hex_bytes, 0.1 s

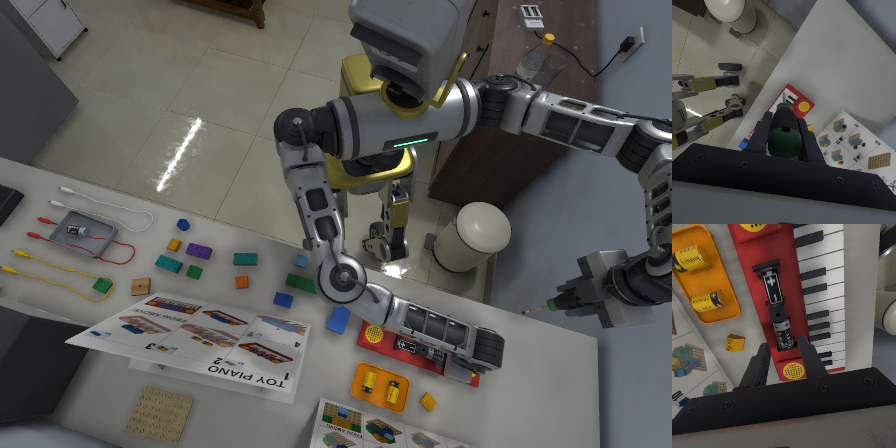R 304 839 36, 0 100 0, 32 0 95, 39. L 457 585 116, 0 100 1, 9 1 -100, 33. Base. Camera 937, 5 92 40, 100 -6 0

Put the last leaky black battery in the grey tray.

7FF7FF818800800800A4B800800800800800800CB6800800800
